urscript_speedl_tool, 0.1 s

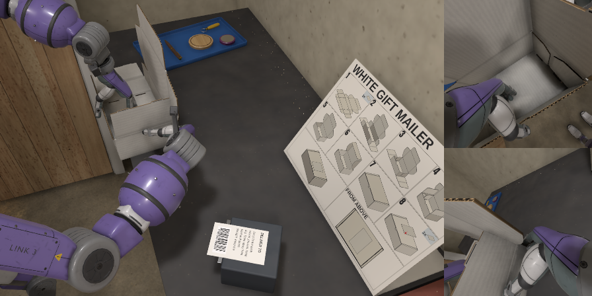R -161 732 736, -76 39 53, 65 48 59, 59, tips 14 -1 125, 15 102 124, 6 44 73, -10 40 65. L -318 749 815, -44 86 -25, -78 -51 -35, 76, tips 18 -16 124, 21 -111 122, 5 -105 125, -11 -112 120. Base. Camera 1615, 0 74 68, 100 0 0

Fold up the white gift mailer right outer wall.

speedl(in_tool([0.000, 0.000, 0.000, 0.00, 0.00, 0.00]), a=5) # right
rq_move(104) # right
set_thumb([0.000, 0.000, 0.000]) # right
set_index([0.000, 0.000, 0.000]) # right
set_middle([0.000, 0.000, 0.000]) # right
set_ring([0.000, 0.000, 0.000]) # right
speedl(in_tool([0.000, 0.003, -0.040, -0.39, -0.03, -0.05]), a=5) # left
rq_move(36) # left
set_thumb([0.003, -0.021, -0.004]) # left
set_index([0.000, 0.000, 0.000]) # left
set_middle([0.000, 0.000, 0.000]) # left
set_ring([0.000, 0.000, 0.000]) # left
set_base([0.000, 0.000, 0.00])
